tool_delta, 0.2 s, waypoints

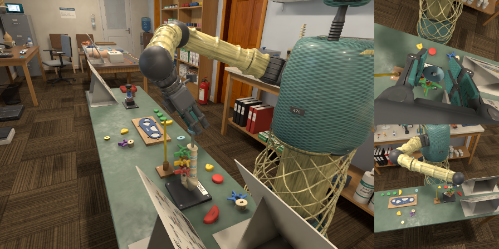R 40 291 615, 50 83 25, 45 0 -89, 46. Base. Camera 1316, 2 44 90, 100 -3 0

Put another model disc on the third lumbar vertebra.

R483499527500500500490
